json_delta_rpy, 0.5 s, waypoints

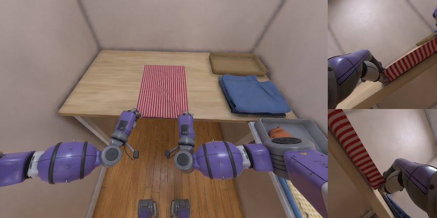R 459 -115 829, 75 -37 -55, 64 20 74, 0, tips 14 40 125, 25 47 125, 8 48 125, -10 43 56. L 466 129 829, 73 -16 -67, -65 13 -74, 0, tips 15 -41 126, 25 -50 125, 9 -52 127, -10 -43 56. Base. Head 0 54. Camera 155 0 1314, 58 0 -81, 0 -100 0

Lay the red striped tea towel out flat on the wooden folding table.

{"right": {"position": {"x": -1.2, "y": -7.3, "z": -4.3}, "thumb": {"thumb_x": 3.5, "thumb_y": 23.5, "thumb_z": -9.4}, "index": {"index_x": -5.2, "index_y": -8.3, "index_z": -3.8}, "middle": {"middle_x": -3.0, "middle_y": -10.3, "middle_z": -5.7}, "ring": {"ring_x": 0.0, "ring_y": -0.8, "ring_z": -0.2}}, "left": {"position": {"x": -1.5, "y": 2.1, "z": -4.5}, "rotation": {"roll": 0.1, "pitch": 0.0, "yaw": 0.0}, "thumb": {"thumb_x": 2.3, "thumb_y": -27.2, "thumb_z": -10.9}, "index": {"index_x": -4.7, "index_y": 11.8, "index_z": -5.1}, "middle": {"middle_x": -3.7, "middle_y": 12.7, "middle_z": -7.0}, "ring": {"ring_x": 0.0, "ring_y": 0.3, "ring_z": 0.3}}, "base": {"forward": -0.1, "left": 0.0, "turn_left": 0.0}, "head": {"pan": 0.0, "tilt": -0.1}}
